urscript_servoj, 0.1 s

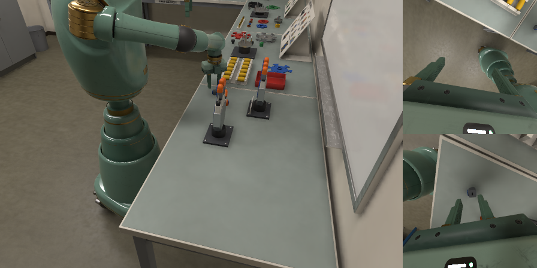R joints 81 -12 -108 59 -119 83 -63, 448 101 56, 1 1 -100, 92 40 1, 36. L joints -33 79 57 128 151 -142 87, 293 438 304, 0 0 -100, 0 -100 0, 110. Torso joints 368. Base. Camera 491 -1131 711, -7 79 -61, 100 8 0
servoj([1.4171, -0.2018, -1.8843, 1.0322, -2.0750, 1.4405, -1.1011]) # right
rq_move(171) # right
servoj([-0.5697, 1.3866, 1.0029, 2.2397, 2.6311, -2.4787, 1.5139]) # left
rq_move(0) # left
set_torso([0.368])
set_base([0.000, 0.000, 0.0000])

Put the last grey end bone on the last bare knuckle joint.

servoj([1.4056, -0.2112, -1.8855, 1.0100, -2.0768, 1.4360, -1.0922]) # right
set_base([0.000, 0.000, -0.0004])
